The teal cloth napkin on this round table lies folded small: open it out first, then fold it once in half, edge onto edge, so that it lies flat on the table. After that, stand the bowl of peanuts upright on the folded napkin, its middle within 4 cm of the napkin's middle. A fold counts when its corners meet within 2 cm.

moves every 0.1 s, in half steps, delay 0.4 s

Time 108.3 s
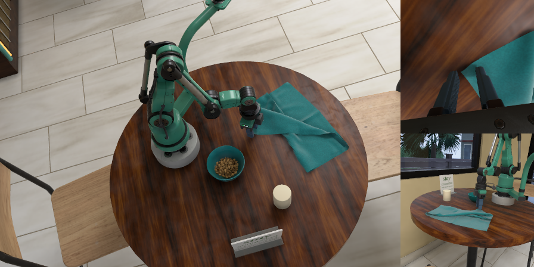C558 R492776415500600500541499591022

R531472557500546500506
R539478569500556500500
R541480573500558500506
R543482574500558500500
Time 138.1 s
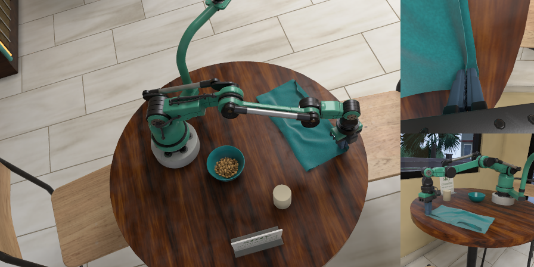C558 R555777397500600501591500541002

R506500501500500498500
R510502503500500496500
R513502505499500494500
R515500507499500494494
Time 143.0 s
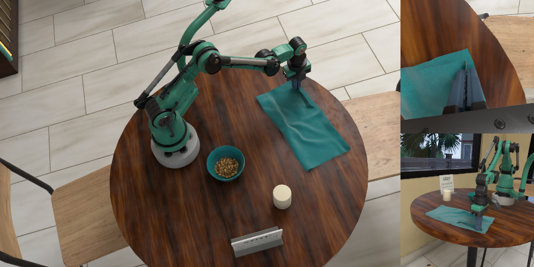C558 R529777453500600500594500534002

R484496522500470500500
R489500515500478500500
hold
hold
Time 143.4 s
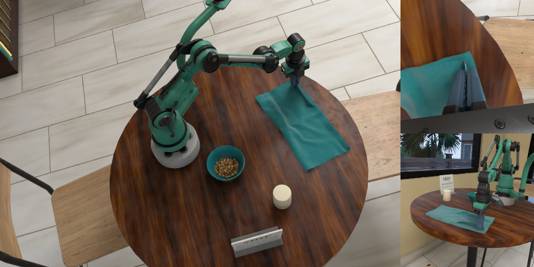C558 R527774455500600500591500541002

hold
hold
R500512500
R500522500
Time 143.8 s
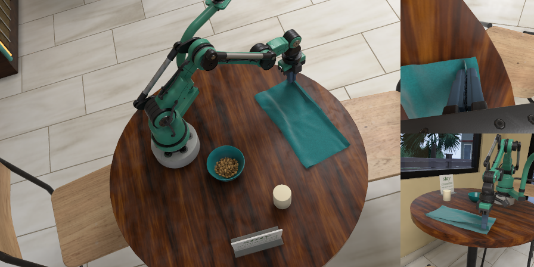C558 R526774457500600500587500550002

R500514500
R500504500
hold
hold
R500502500500500500518
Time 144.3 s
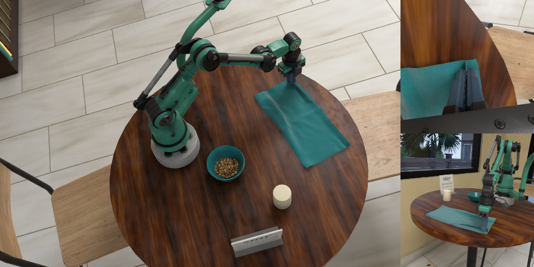C558 R526777457500600500587500550002

hold
R500500500
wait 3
R500500504
R499502512
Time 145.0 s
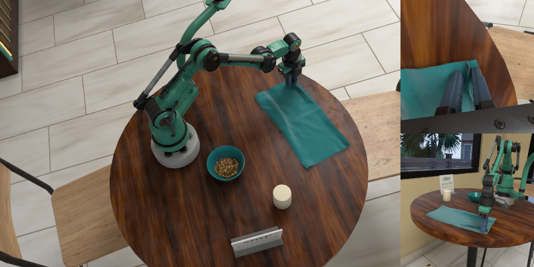C558 R526777457500600500587500549020

R501502516500500500497
R509502513
R517500512
R519500512
R515502509
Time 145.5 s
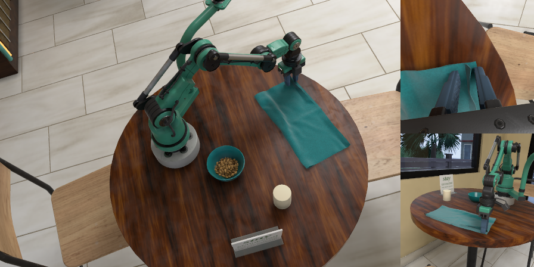C558 R526777458500600500587500549020

hold
R502494498
R499480494
R499476484
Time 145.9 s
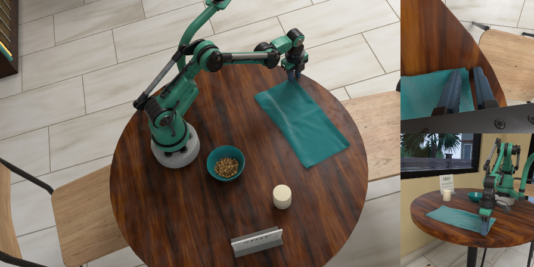C558 R529778462500600500587500549017

R493484469
R490492459
R492500457
R497510468
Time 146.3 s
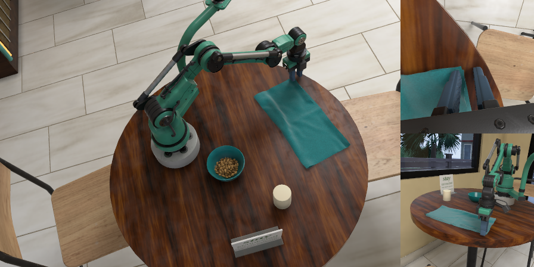C558 R530776461500600500587500549017

R503518486
R512520501
R519512508
R519504512
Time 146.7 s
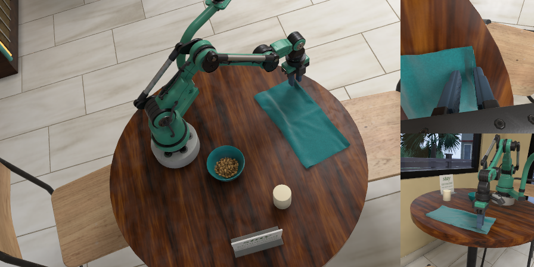C558 R528774453500600501587499550017

R519504512
R517504508
R511504505
R502492502
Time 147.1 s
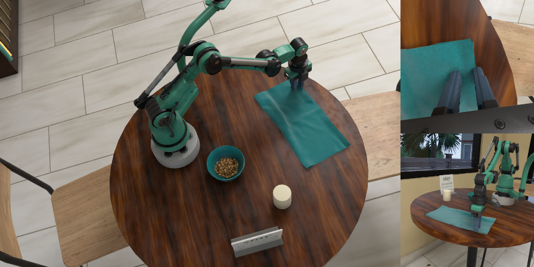C558 R530777452500600500587500549017

R498472498
R489456493500500500506
R477450486
R466448479500500500513
